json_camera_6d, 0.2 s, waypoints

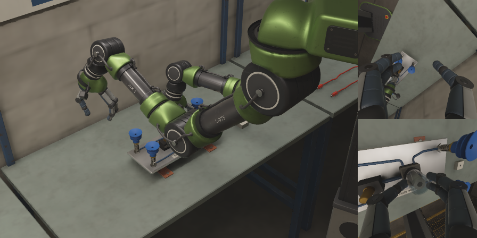R 22 15 1922, 32 60 73, 73 -65 22, 37, tips 0 -28 145, 12 27 147, -12 26 146. L -250 -19 1591, 9 81 58, -95 -11 29, 64, tips 0 41 145, 12 -40 146, -12 -40 146. Base. Camera 1284, -2 -80 -60
{"right": {"position": [0.022, 0.015, 1.922], "rotation": [-0.606, -0.462, 0.648, 0.728, -0.650, 0.217], "gripper": 0.037, "thumb": [0.000, -0.028, 0.145], "index": [0.012, 0.027, 0.147], "middle": [-0.012, 0.026, 0.146]}, "left": {"position": [-0.250, -0.019, 1.591], "rotation": [-0.301, 0.577, -0.759, -0.950, -0.110, 0.293], "gripper": 0.064, "thumb": [0.000, 0.041, 0.145], "index": [0.012, -0.040, 0.146], "middle": [-0.012, -0.040, 0.146]}, "base": [0.000, 0.000, 0.000]}

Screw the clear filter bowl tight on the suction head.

{"right": {"position": [0.020, 0.013, 1.923], "rotation": [-0.247, -0.576, 0.779, 0.892, -0.449, -0.049], "gripper": 0.022, "thumb": [0.000, -0.009, 0.139], "index": [0.012, 0.011, 0.142], "middle": [-0.012, 0.012, 0.142]}, "left": {"position": [-0.249, -0.019, 1.591], "rotation": [-0.301, 0.577, -0.760, -0.950, -0.111, 0.293], "gripper": 0.064, "thumb": [0.000, 0.041, 0.145], "index": [0.012, -0.040, 0.146], "middle": [-0.012, -0.040, 0.146]}, "base": [0.000, 0.000, 0.000]}
